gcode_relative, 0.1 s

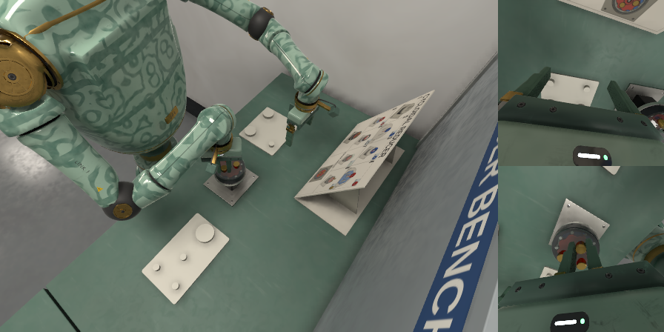R 332 -45 113, 0 0 -100, -89 -46 0, 19. L 494 187 111, 0 0 -100, -27 -96 0, 108. Base. Camera 582 -405 806, -22 49 -84, 91 41 -1

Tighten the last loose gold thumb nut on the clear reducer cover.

T1 G91 G1 X-0.2 Y0.4 Z0.0 A-0.1 B0.0 C-12.4 S11.6
